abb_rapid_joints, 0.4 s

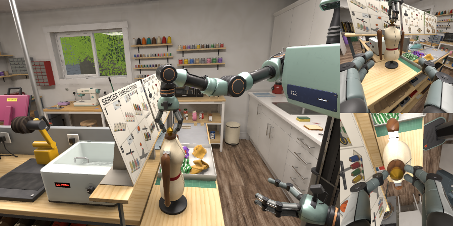R joints 70 -15 39 -5 -110 -147, 668 -86 394, -3 0 -100, -93 35 2, 33, tips 0 -26 145, 12 25 147, -12 24 146. L joints -33 32 109 137 -43 -25, 393 192 272, 64 -77 0, -77 -64 0, 99, tips 0 59 146, 12 -58 147, -12 -58 147. Torso joints 945. Base. Camera 742 640 692, -10 -95 -29, -99 12 -4
T_ROB_R: MoveAbsJ [69.7,-15.0,38.9,-5.3,-110.5,-146.9], vmax, fine, tool0;
T_ROB_R: g_MoveTo 33.4;
T_ROB_R: Set_thumb [0.0,-25.9,145.3];
T_ROB_R: Set_index [11.5,24.8,146.6];
T_ROB_R: Set_middle [-11.5,24.5,146.4];
T_ROB_L: MoveAbsJ [-32.8,32.4,108.6,136.7,-42.9,-25.1], vmax, fine, tool0;
T_ROB_L: g_MoveTo 99.3;
T_ROB_L: Set_thumb [0.0,58.6,145.6];
T_ROB_L: Set_index [11.5,-57.7,146.9];
T_ROB_L: Set_middle [-11.5,-57.8,146.7];
Set_torso [944.6];
Set_base [0.0,0.0,0.0];

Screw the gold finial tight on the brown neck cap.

T_ROB_R: MoveAbsJ [70.0,-15.1,38.3,-5.2,-110.2,-146.7], vmax, fine, tool0;
T_ROB_R: g_MoveTo 22.7;
T_ROB_R: Set_thumb [0.0,-20.3,145.3];
T_ROB_R: Set_index [11.5,20.3,146.6];
T_ROB_R: Set_middle [-11.5,19.5,146.4];
T_ROB_L: Set_thumb [0.0,58.2,145.5];
T_ROB_L: Set_index [11.5,-57.2,146.8];
T_ROB_L: Set_middle [-11.5,-57.2,146.5];
Set_base [0.1,-0.1,0.0];
